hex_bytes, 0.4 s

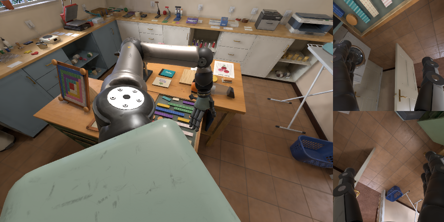R 462 284 -247, 0 100 0, -44 0 90, 126, tips 0 -75 145, 23 74 147, 0 74 147, -23 74 147. L 201 516 340, 18 92 -36, 84 4 53, 126, tips 0 76 145, 23 -74 147, 0 -74 147, -23 -74 147. Base. Head 64 52. Camera 727, 0 79 62, 100 0 0

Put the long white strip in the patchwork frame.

800800800800800800000800800800800800800800800800800800800C795CE73271D98C42A000800800800800800800800800800800800800800800800800800
